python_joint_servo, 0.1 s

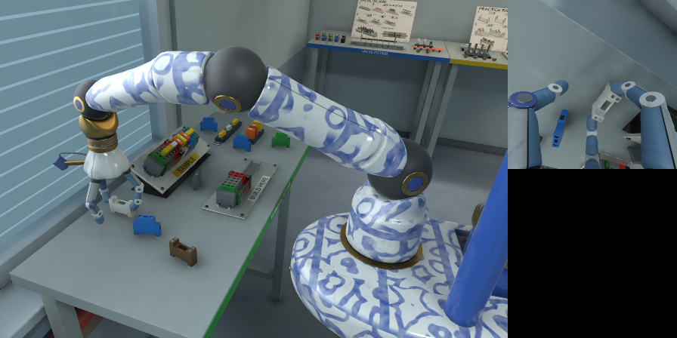R joints -26 57 -44 69 38 68 79, 640 25 39, 0 -1 -100, -12 -99 1, 70, tips 0 -48 147, 35 19 147, -35 19 147. Torso joints 508. Base. Camera 185 648 551, 19 -85 -49, -97 -23 4
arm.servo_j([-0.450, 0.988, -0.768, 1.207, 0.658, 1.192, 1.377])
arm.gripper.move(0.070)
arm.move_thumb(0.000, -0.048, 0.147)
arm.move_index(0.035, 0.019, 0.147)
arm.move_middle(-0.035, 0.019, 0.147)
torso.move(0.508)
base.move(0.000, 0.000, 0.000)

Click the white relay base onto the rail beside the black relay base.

arm.gripper.move(0.055)
arm.move_thumb(0.000, -0.049, 0.146)
arm.move_index(0.030, 0.018, 0.147)
arm.move_middle(-0.030, 0.017, 0.147)
